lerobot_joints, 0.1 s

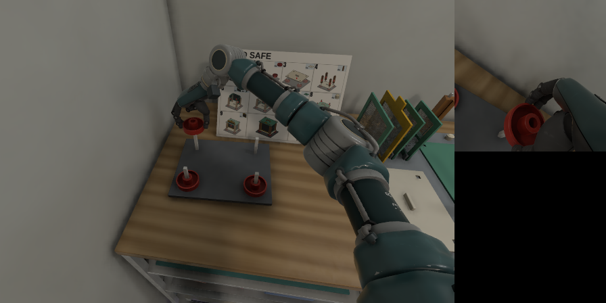R joints 77 17 -64 60 90 -73 -40, 660 30 129, 0 1 -100, 25 97 0, 60, tips 16 10 124, 24 84 125, 7 85 126, -10 43 56, -22 42 51. Torso joints 684. Base. Head -7 47. Camera 134 -12 556, 68 -8 -73, -12 -99 0
{"j1.pos": 76.6, "j2.pos": 17.3, "j3.pos": -63.6, "j4.pos": 59.8, "j5.pos": 90.5, "j6.pos": -72.7, "j7.pos": -39.5, "grip.pos": 63, "thumb_x.pos": 15.6, "thumb_y.pos": 9.5, "thumb_z.pos": 124.2, "index_x.pos": 24.1, "index_y.pos": 84.1, "index_z.pos": 125.5, "middle_x.pos": 6.6, "middle_y.pos": 85.2, "middle_z.pos": 125.5, "ring_x.pos": -10.2, "ring_y.pos": 43.0, "ring_z.pos": 56.1, "little_x.pos": -21.8, "little_y.pos": 41.7, "little_z.pos": 50.6, "t1.pos": 684.2, "forward.pos": 0.0, "left.pos": 0.0, "turn_left.pos": 0.0, "pan.pos": -6.9, "tilt.pos": 46.6}

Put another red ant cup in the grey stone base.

{"j1.pos": 75.6, "j2.pos": 17.5, "j3.pos": -64.2, "j4.pos": 60.1, "j5.pos": 90.3, "j6.pos": -71.5, "j7.pos": -39.9, "grip.pos": 47, "thumb_x.pos": 17.8, "thumb_y.pos": 36.7, "thumb_z.pos": 120.1, "index_x.pos": 22.7, "index_y.pos": 70.0, "index_z.pos": 124.4, "middle_x.pos": 6.4, "middle_y.pos": 71.9, "middle_z.pos": 123.3, "ring_x.pos": -10.6, "ring_y.pos": 42.5, "ring_z.pos": 55.8, "little_x.pos": -21.4, "little_y.pos": 41.7, "little_z.pos": 50.5, "t1.pos": 683.9, "forward.pos": 0.0, "left.pos": 0.0, "turn_left.pos": 0.0, "pan.pos": -6.9, "tilt.pos": 46.6}
